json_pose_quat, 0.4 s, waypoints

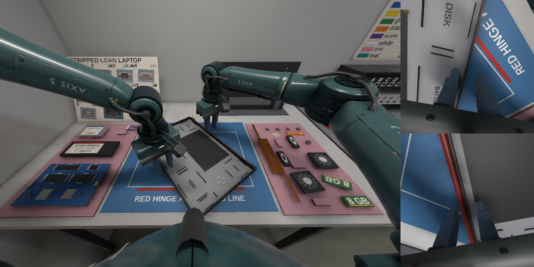R 544 -64 61, 0 -1 -100, -58 81 -1, 26. L 357 95 60, 0 0 -100, -58 81 0, 25. Base. Head -2 41. Camera 113 -3 403, 75 -3 -66, -4 -100 0
{"right": {"position": [0.544, -0.064, 0.061], "rotation": [0.002, 0.304, -0.952, 0.006], "gripper": 0.026}, "left": {"position": [0.357, 0.095, 0.060], "rotation": [0.001, 0.305, -0.952, 0.001], "gripper": 0.025}, "base": [0.000, 0.000, 0.000], "head": [-0.041, 0.719]}

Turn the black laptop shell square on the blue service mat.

{"right": {"position": [0.544, -0.065, 0.057], "rotation": [0.002, 0.304, -0.953, 0.003]}, "left": {"position": [0.358, 0.095, 0.056], "rotation": [0.001, 0.304, -0.953, 0.000]}}
